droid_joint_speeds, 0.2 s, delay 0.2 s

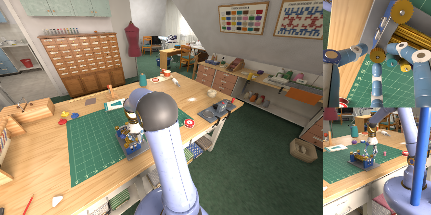R joints -2 19 -5 107 1 55 -1, 486 -13 108, 0 0 -100, 100 -4 0, 36, tips 0 -26 147, 23 13 147, -23 13 147. Torso joints 530. Camera 14 106 689, 68 -42 -60, -52 -85 0

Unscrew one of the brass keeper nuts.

[-0.27, 0.03, -0.31, -0.02, 0.11, 0.02, 1.70, 0.74, 0.000, 0.000, 0.000, 0.000, 0.000, 0.000, 0.000, 0.000, 0.000, 0.000]
